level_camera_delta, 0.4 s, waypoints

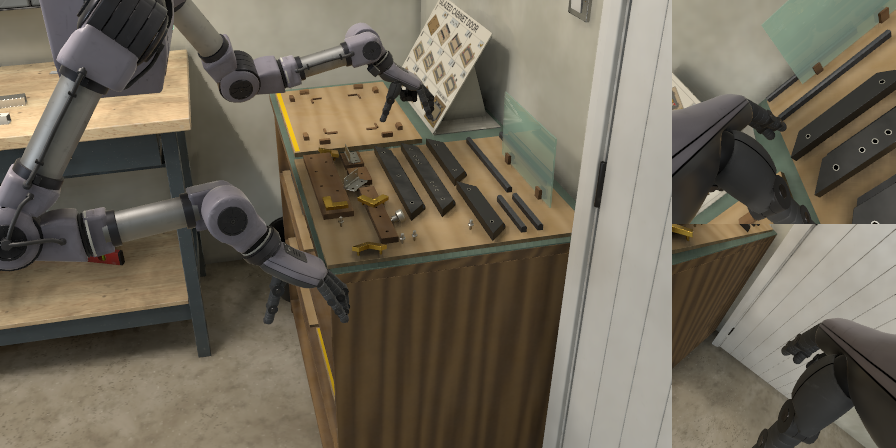R -81 750 995, 0 100 -10, 98 2 19, 96, tips 15 -12 123, 26 105 124, 5 106 125, -16 106 122, -40 102 103. L 147 737 1778, 0 100 0, -99 0 -14, 96, tips 15 12 123, 26 -105 124, 5 -106 125, -11 -40 67, -27 -37 60. Base. Camera 843, -2 51 86, 100 4 0

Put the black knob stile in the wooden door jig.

R500501500 L492501454500499500494t500493501i499508501m500508500r500500500l500500500 B500500500
